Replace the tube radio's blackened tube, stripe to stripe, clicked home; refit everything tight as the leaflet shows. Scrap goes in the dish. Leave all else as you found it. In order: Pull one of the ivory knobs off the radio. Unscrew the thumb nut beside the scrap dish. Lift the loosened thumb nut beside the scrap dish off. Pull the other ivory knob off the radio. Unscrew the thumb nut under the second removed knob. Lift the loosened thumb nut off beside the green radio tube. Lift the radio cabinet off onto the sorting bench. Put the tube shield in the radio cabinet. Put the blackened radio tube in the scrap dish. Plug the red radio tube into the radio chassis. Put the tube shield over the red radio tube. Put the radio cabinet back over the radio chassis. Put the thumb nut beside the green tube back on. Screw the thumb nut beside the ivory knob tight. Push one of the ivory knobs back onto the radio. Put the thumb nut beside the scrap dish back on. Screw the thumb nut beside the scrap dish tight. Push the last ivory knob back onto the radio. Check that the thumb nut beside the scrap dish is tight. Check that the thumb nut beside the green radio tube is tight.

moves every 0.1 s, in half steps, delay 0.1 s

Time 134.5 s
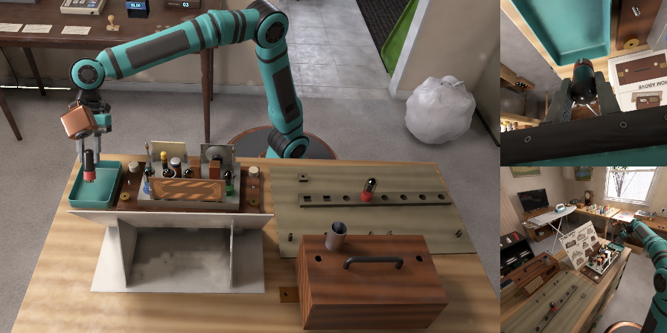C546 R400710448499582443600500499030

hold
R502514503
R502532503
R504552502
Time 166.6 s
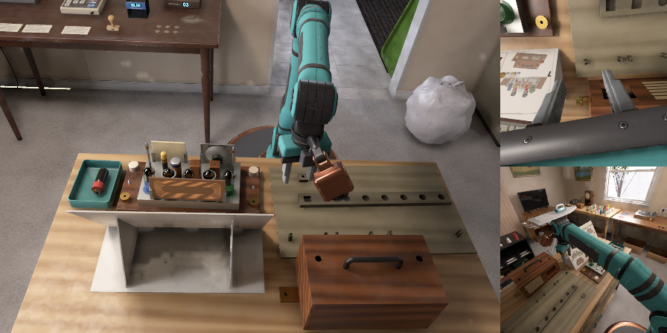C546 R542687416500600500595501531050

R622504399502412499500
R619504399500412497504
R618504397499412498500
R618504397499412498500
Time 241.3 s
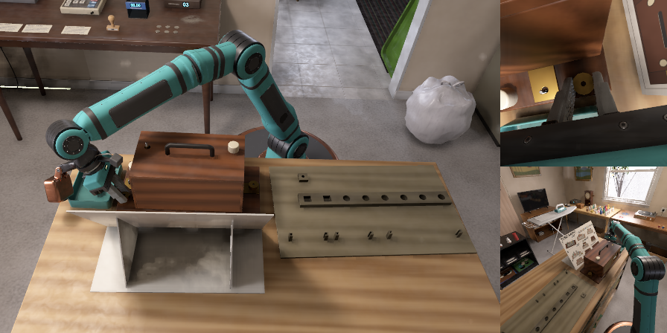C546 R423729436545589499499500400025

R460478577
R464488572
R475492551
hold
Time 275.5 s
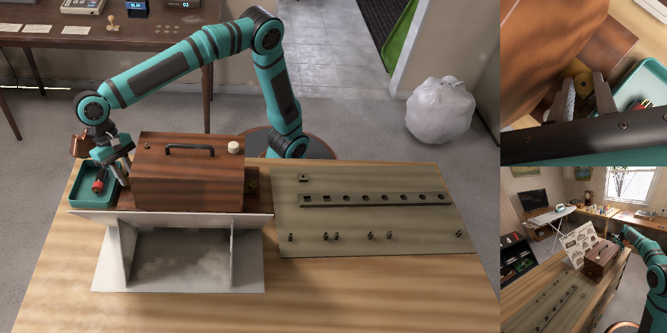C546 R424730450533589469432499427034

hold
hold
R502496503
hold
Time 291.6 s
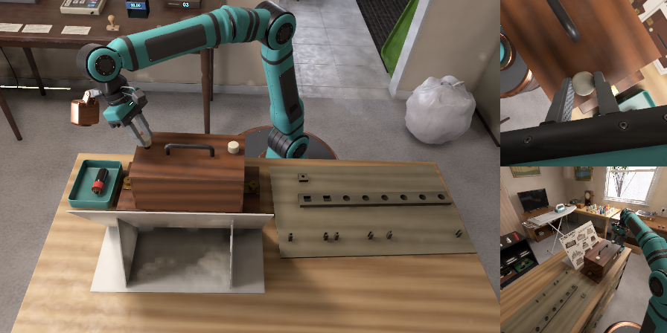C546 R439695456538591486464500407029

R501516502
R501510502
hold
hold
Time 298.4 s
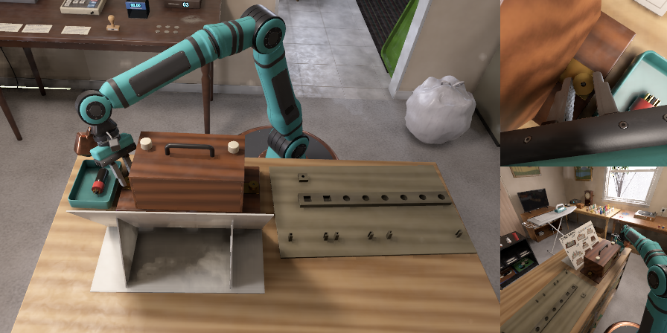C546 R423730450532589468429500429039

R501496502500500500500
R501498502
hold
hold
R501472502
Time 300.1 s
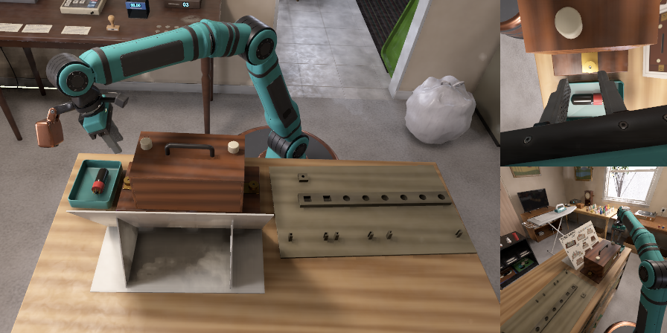C546 R421693454527596506529498404038

R604432522488392517500
R639452523484392515500
R661468522480392513500
R674478523477392512500
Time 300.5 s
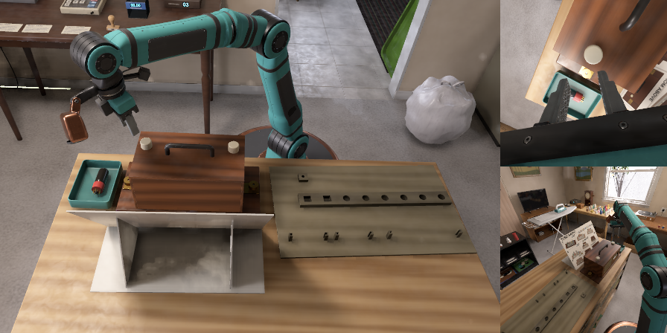C546 R436683456512599510576497435038

R677482520477390512500
R680488514484390512500
R679492506493390510500
R679500496506392511500
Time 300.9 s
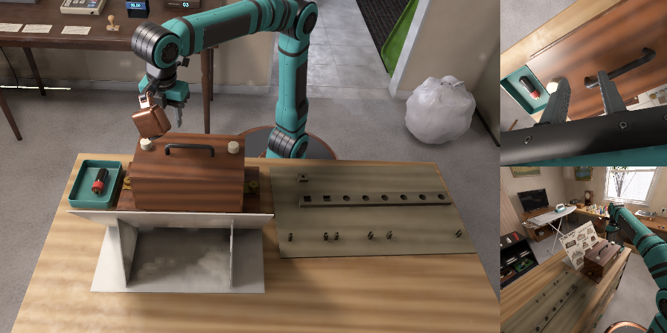C546 R462680459501600504599499487038

R678506488516392511500
R679510479521392512500
R677512476524392512500
R670518474527394513500
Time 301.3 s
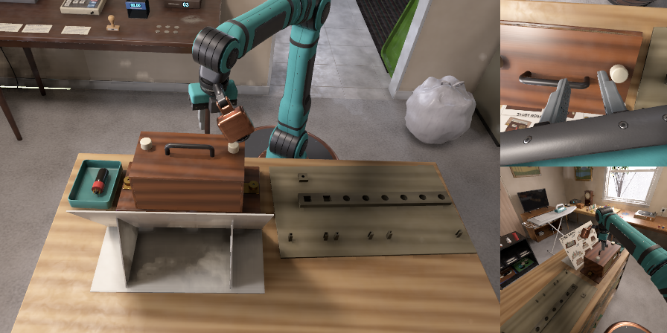C546 R489681457491599509590504543038

R657528476525394514505
R622560477522402516500
R584592480519410518500
R542624483513420520500
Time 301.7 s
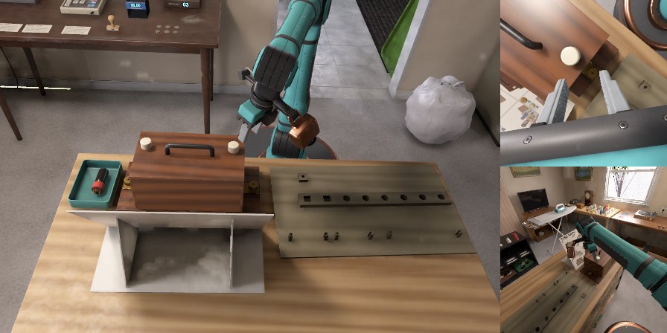C546 R511687453476596513555502584043

R512642486511428522500
R496650488508432521500
R490646493506438521500
R491628494504452515503
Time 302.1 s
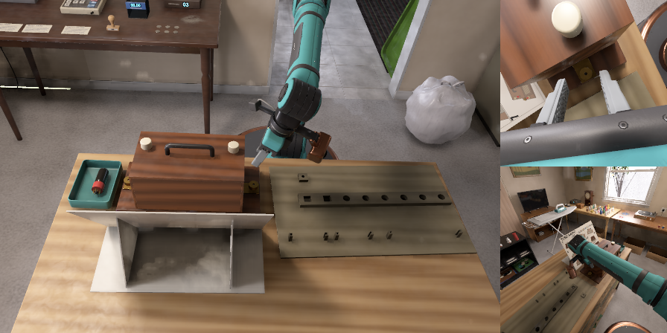C546 R513708451461592507519501598043

R495608496503468510495
R496588498501482504500
R500572500
R501548502
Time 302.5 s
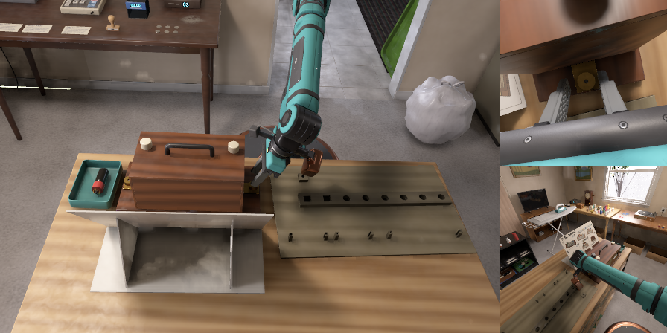C546 R513724450455589501502499600038

R501526502
hold
hold
hold
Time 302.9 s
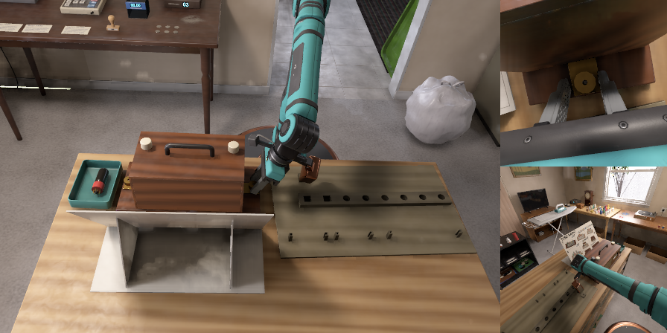C546 R513730450455589500500500600038

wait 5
R498498501
hold
hold
R498498504
R499498506498500501481
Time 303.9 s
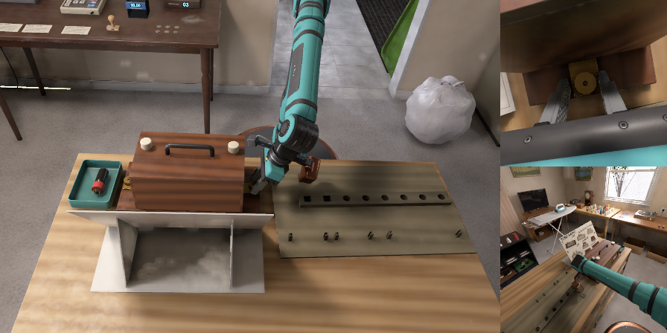C546 R512730449455589500500500600038

hold
R501498502498500501500
hold
R501498502498506501492
R499498498500526500500
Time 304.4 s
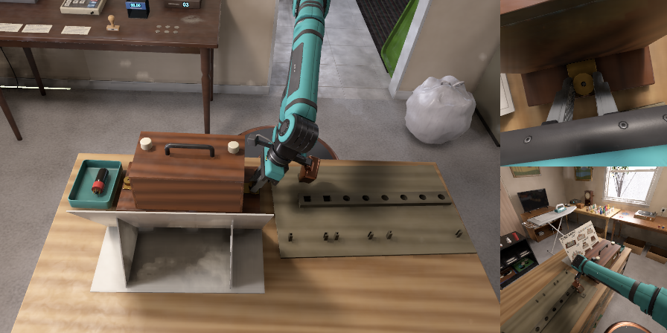C546 R512730450455589500500500600026

R498498497500554500500
R498498497500584500500
R499498498498600501500
R502498499497602502490
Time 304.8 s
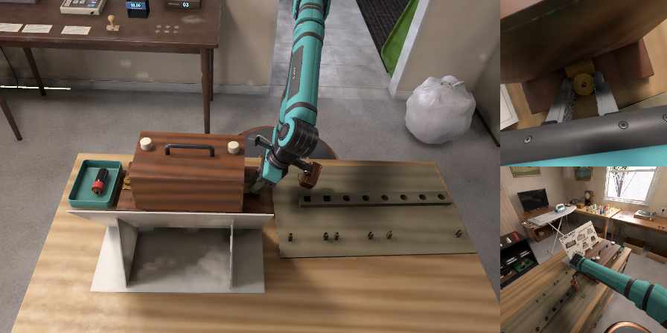C546 R512730450456589513525498597027

R503498500496592501490
R503498500496570501490
R501498502496546501500
R501498502498524501500
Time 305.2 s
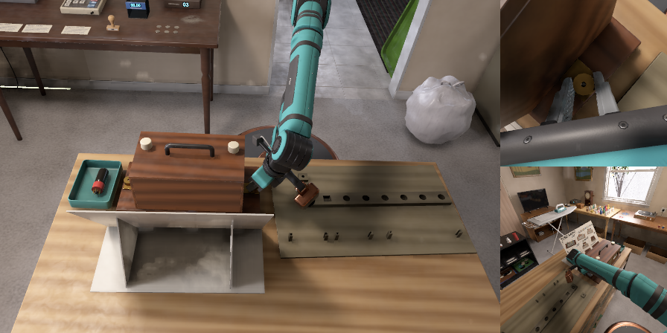C546 R512730451466589531566499575026

R501498502498510501515
R501498502500504500513
hold
hold
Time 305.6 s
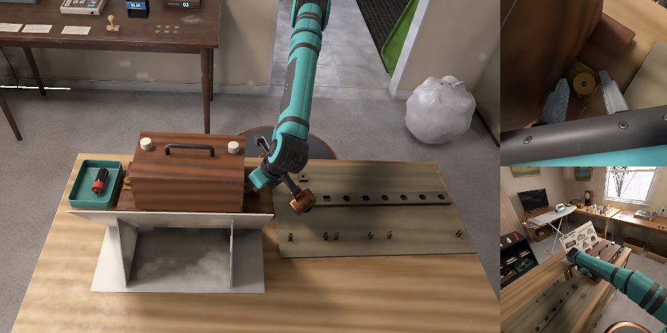C546 R512730450468589532571500571039

hold
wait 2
R501470502
R502440503500498500511
R516400511498492501500
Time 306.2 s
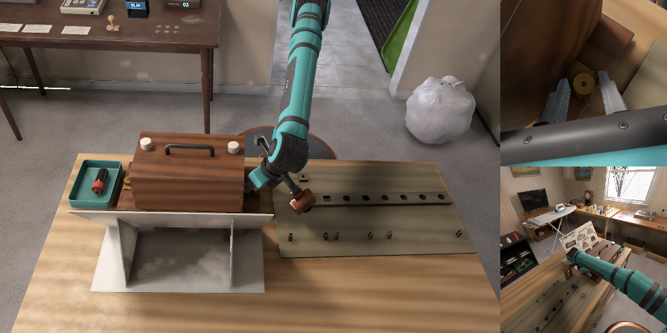C546 R513727450468589533571499571048

R527370520498484501515
R543350528498478501500
R551338535498474501512
R555340534501472502500
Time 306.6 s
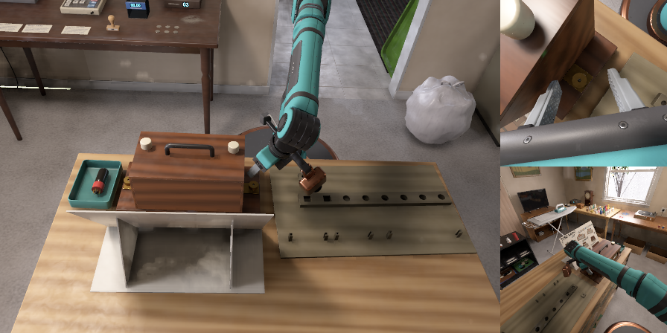C546 R516710453466589529565500576073

R553346535501474502505
R545370531501478502500
R536398525500482500500
R522436516
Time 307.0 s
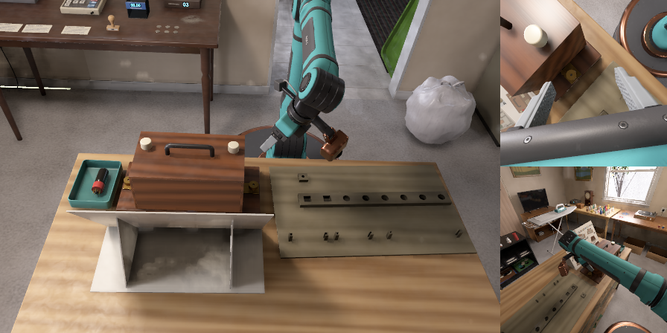C546 R524688458462589524554501584080

hold
hold
R502494503
hold
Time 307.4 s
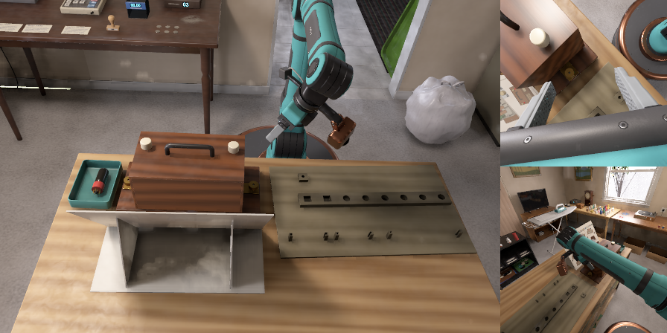C546 R526683459461589523551500586080

hold
hold
hold
hold
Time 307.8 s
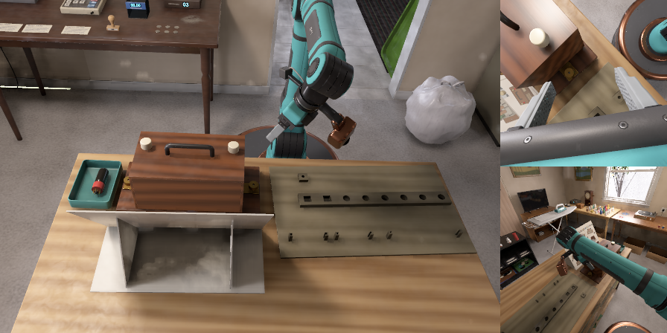C546 R526682459461589523551500586080

hold
hold
hold
hold
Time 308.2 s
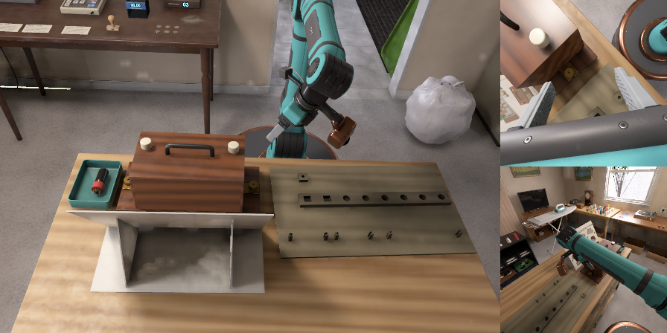C546 R526682459461589523551500586080

done
